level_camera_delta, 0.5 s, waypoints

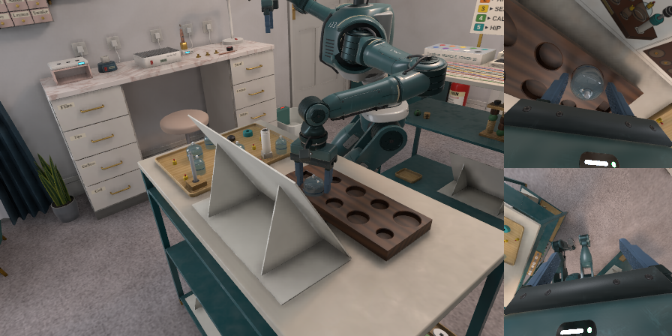R 61 221 1644, 0 100 0, 16 0 99, 110. L 122 505 763, 0 100 0, -81 0 58, 70. Base. Camera 558, -4 50 87, 100 9 0

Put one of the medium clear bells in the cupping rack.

L479422523500501501500 B500500500
